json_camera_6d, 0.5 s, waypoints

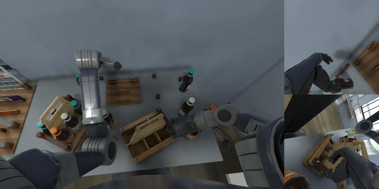R 154 150 636, -15 11 98, -89 42 -18, 30, tips 15 24 125, 24 69 125, 6 69 125, -10 40 66, -22 39 60. L -226 -127 682, -31 41 86, 1 90 -43, 80, tips 15 1 124, 24 -94 125, 6 -94 125, -10 -40 66, -21 -39 59. Base. Head -6 60. Camera 773, 0 -50 -87
{"right": {"position": [0.154, 0.150, 0.636], "rotation": [0.433, 0.900, -0.040, -0.889, 0.420, -0.181], "gripper": 0.030, "thumb": [0.015, 0.024, 0.125], "index": [0.024, 0.069, 0.125], "middle": [0.006, 0.069, 0.125], "ring": [-0.010, 0.040, 0.066], "little": [-0.022, 0.039, 0.060]}, "left": {"position": [-0.226, -0.127, 0.682], "rotation": [0.952, 0.123, 0.281, 0.009, 0.904, -0.427], "gripper": 0.080, "thumb": [0.015, 0.001, 0.124], "index": [0.024, -0.094, 0.125], "middle": [0.006, -0.094, 0.125], "ring": [-0.010, -0.040, 0.066], "little": [-0.021, -0.039, 0.059]}, "base": [0.000, 0.000, 0.000], "head": [-0.100, 1.050]}

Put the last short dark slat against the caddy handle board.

{"right": {"position": [0.154, 0.150, 0.636], "rotation": [0.434, 0.900, -0.040, -0.889, 0.420, -0.180], "gripper": 0.030, "thumb": [0.015, 0.024, 0.125], "index": [0.024, 0.069, 0.125], "middle": [0.006, 0.069, 0.125], "ring": [-0.010, 0.040, 0.066], "little": [-0.021, 0.039, 0.059]}, "left": {"position": [-0.279, -0.136, 0.823], "rotation": [0.938, 0.110, 0.327, 0.038, 0.909, -0.416], "gripper": 0.080, "thumb": [0.015, 0.001, 0.124], "index": [0.024, -0.094, 0.125], "middle": [0.006, -0.094, 0.125], "ring": [-0.010, -0.040, 0.066], "little": [-0.021, -0.039, 0.059]}, "base": [0.000, 0.000, 0.000], "head": [-0.102, 1.049]}
